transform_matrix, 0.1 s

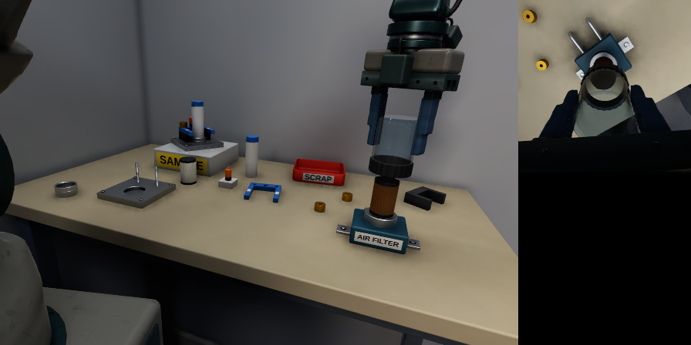R 363 -402 1019, 0 0 -100, -71 -71 0, 55. Camera -85 -248 1109, 94 8 -32, 10 -99 4
matrix: 0.709 -0.705 -0.004 0.363 -0.705 -0.709 0.002 -0.402 -0.004 0.001 -1.000 1.019; gripper: 0.055

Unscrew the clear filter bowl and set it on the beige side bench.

matrix: 0.710 -0.705 -0.005 0.358 -0.705 -0.710 0.001 -0.380 -0.004 0.003 -1.000 1.023; gripper: 0.045
